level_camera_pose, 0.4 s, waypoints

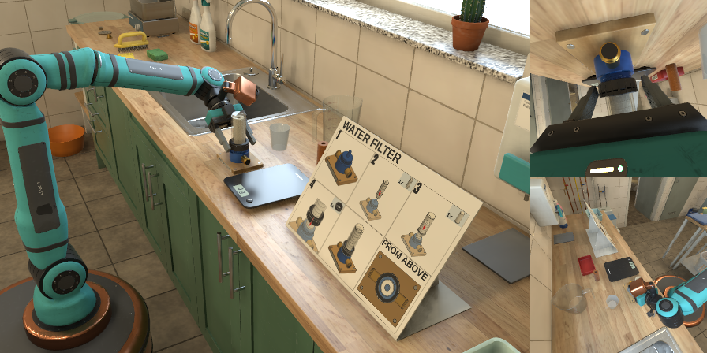R -72 710 1418, 45 57 -68, 83 1 56, 76. Base. Camera 771, 0 50 87, 100 0 0
R482677604545557432583501556076 B500500500

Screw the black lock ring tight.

R482677605572557460548500587076
